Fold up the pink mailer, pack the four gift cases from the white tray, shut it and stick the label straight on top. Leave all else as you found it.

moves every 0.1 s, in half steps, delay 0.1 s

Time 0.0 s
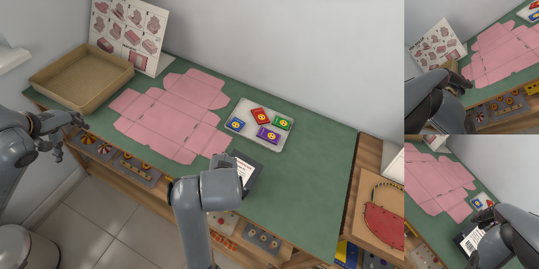C553 R520641318500600500524500597096t517487622i529606624m506607625r482607621e519664243 L418635344499600501476500403096t517513622i529394623m506393625r482393621e372653272

hold
R500494500 L500494500
R500482500e500482500 L500482500e500482500
R500468500e501466496 L500468500e498466498
R500456498e500456502 L500454498e500456502
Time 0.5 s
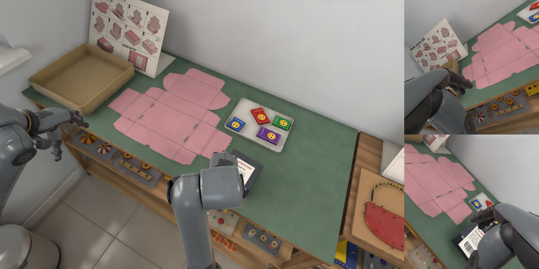C553 R520637319500600500524500597096t517487622i529606624m506607625r482607621e519660243 L418631344499600501476500403096t517513622i529394623m506393625r482393621e372649272

R500448498e500456508 L500448498e502456509
R500450500e500456508 L500452500e503456507
R500458502e500458502 L500458500e500460502
R500462500e500460500 L500462500e500460500
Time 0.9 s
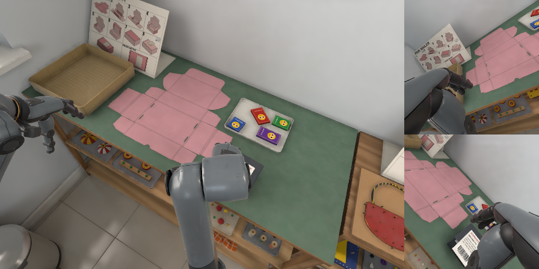C553 R520626318500600500524500597096t517487622i529606624m506607625r482607621e519650245 L418621344499600500476500403096t517513622i529394623m506393625r482393621e373640274

R500460498e500460498 L500460500e500460500
R500460498e500460498 L500460500e500460498
R500470500e500462490 L500468500e498462491
R500484500e499476487 L500486500e497474487
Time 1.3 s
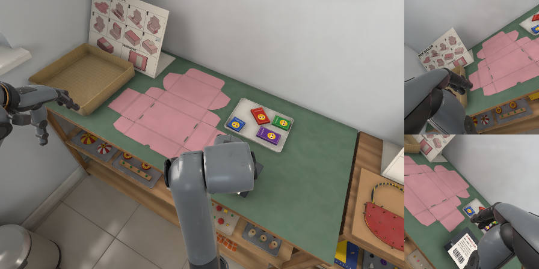C553 R520618318500600500524500597096t517487622i529606623m506607625r482607621e519644245 L418613344499600501476501403096t517513622i529394623m506393625r482393621e373633274

R500496500
hold
L500498500
hold
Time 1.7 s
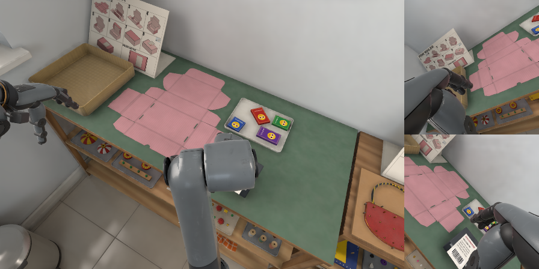C553 R520618318500600500524500597096t517487622i529606623m506607625r482607621e519641243 L418613344499600500476500403096t517513622i529394623m506393625r482393621e372630272

hold
B500500504
B498500514
B497500528
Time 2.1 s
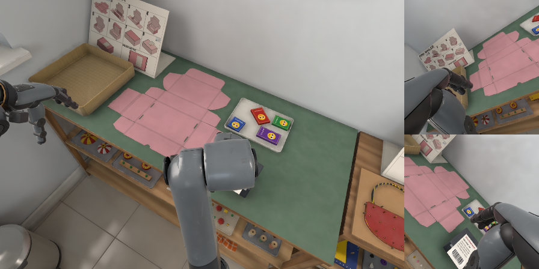C553 R519618319500600500524500597096t517487622i529606623m506607625r482607621e519641243 L417612344499600501476500403096t517513622i529394623m506393625r482393621e372630272

R496498499 B496500542
L494500499 B494500553
B493500561
B492500567
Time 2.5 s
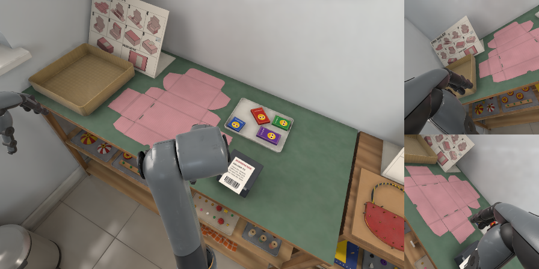C553 R504618324500600500511500599096t517487622i529606623m506607625r482607621e515641248 L399613335499600500490500401096t517513622i529394623m506393625r482393621e366630260

R498500500 L500498498 B492499572
L500498498 B492499575
B492499576
B491499573
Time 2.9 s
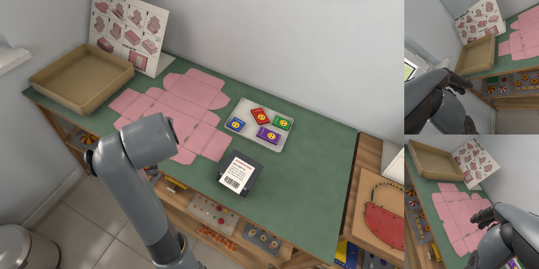C553 R478618328500600500488500599096t517487622i529606623m506607625r482607621e506641256 L373612315499600500512500401096t517513622i529394623m506393625r482393621e357630235

L500500498 B492499569
R502498498 B493500562
B494500554
R503500503 L503500503 B495500544
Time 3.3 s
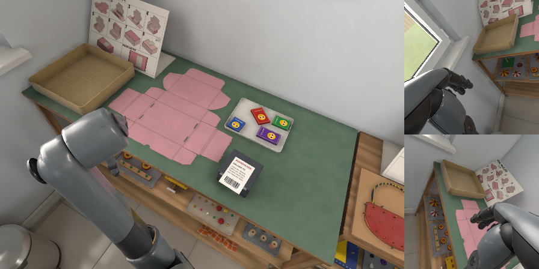C553 R451617326500600500467500594096t517487622i529606623m506607625r482607621e493641263 L352612290499600500534500406096t517513622i529394623m506393625r482393621e355630205

B496500532
L502500502 B498500519
R504500501
L503500505 B507500500
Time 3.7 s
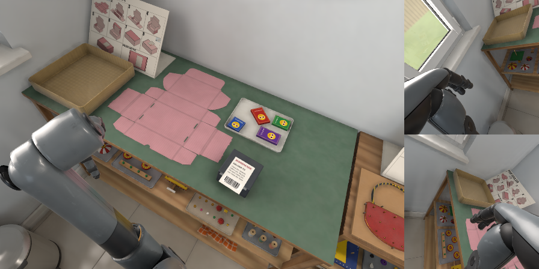C553 R444617324500600500460500592096t517487622i529606623m506607625r482607621e489641264 L347612282499600500540501408096t517513622i529394623m506393625r482393621e355630197

B519500499
B531500501
B541500503
L494504509 B550500503
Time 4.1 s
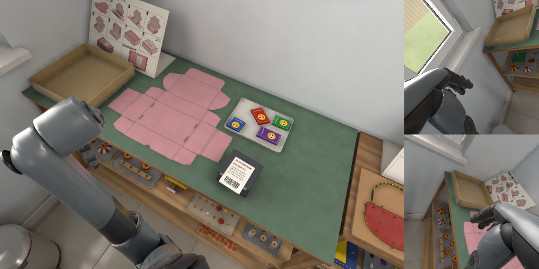C553 R441617332500600501460499592096t517487622i529606623m506607625r482607621e487641271 L344612290499600500540501408096t517513622i529394623m506393625r482393621e352630204

B557500504
B562500504
B563500504
B563500504
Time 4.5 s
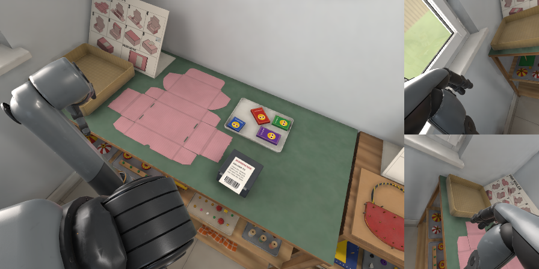C553 R429617356500600500459500591096t517487622i529606623m506607625r482607621e476641294 L333612313499600500541500409096t517513622i529394623m506393625r482393621e343630226

B560500504
B555500504
B547500503
B537500503
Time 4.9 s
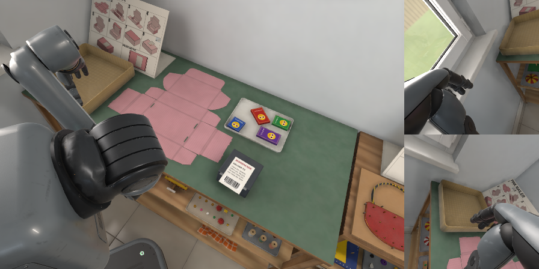C553 R417618380500600500458500591096t517487622i529606623m506607625r482607621e465641318 L321613336499600500542500409096t517513622i529394623m506393625r482393621e332630249

B526500502
B514500501
B504500497
B499500489
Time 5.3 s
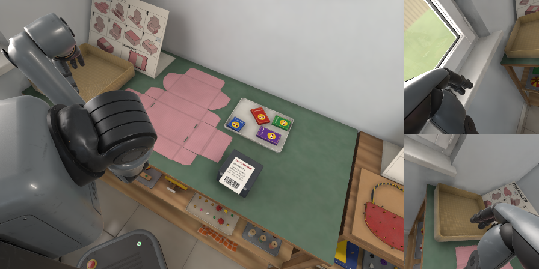C553 R412618389500600500458500591096t517487622i529606623m506607625r482607621e459641329 L317613344499600500542500409096t517513622i529394623m506393625r482393621e327630259

R503498495 B497500477
R504500501 B496500465
L503500505 B496500456
B495500448
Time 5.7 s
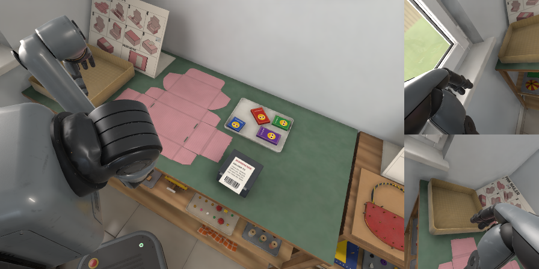C553 R422617388500600500465500594096t517487622i529606623m506607625r482607621e464641327 L323612351499600500535500406096t517513622i529394623m506393625r482393621e327630264

R502500498 B494501440
B494501433
L502498498 B493501429
R502500500 L502500502 B493501425
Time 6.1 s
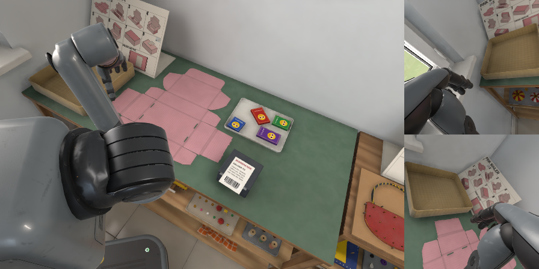C553 R446617385500600500483500599096t517487622i529606623m506607625r482607621e474641317 L342612367499600500517500401096t517513622i529394623m506393625r482393621e329630281

B493501422
B493501422
B492501424
B492501426
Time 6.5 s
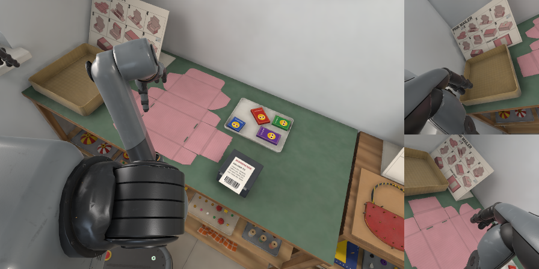C553 R478618373500600500510500600096t517487622i529606623m506607625r482607621e488641298 L373612384499600500491500400096t517513622i529394623m506393625r482393621e338630306

B493501431
B494501436
B495501443
B496501452
